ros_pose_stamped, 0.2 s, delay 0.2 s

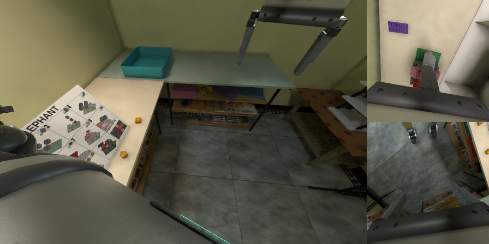R 444 -25 1219, 0 0 -100, 0 100 0, 110. L 58 712 899, 0 0 -100, 36 -93 0, 0. Base. Head 25 50. Camera 109 31 1344, 58 27 -77, 42 -91 0
right_pose: {position: {x: 0.4439, y: -0.0250, z: 1.2186}, orientation: {x: 0.000, y: 1.000, z: 0.001, w: 0.000}}
right_gripper: {position: 0.1100}
left_pose: {position: {x: 0.0582, y: 0.7116, z: 0.8985}, orientation: {x: -0.983, y: -0.183, z: 0.000, w: 0.002}}
left_gripper: {position: 0.0000}
base: {forward: 0.0000, left: 0.0000, turn_left: 0.000}
head: {pan: 0.437, tilt: 0.873}

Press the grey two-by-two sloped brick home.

right_pose: {position: {x: 0.4441, y: -0.0235, z: 1.2188}, orientation: {x: 0.000, y: 1.000, z: 0.000, w: 0.000}}
left_pose: {position: {x: 0.0631, y: 0.7085, z: 0.9157}, orientation: {x: -0.983, y: -0.182, z: 0.001, w: 0.000}}
left_gripper: {position: 0.0004}
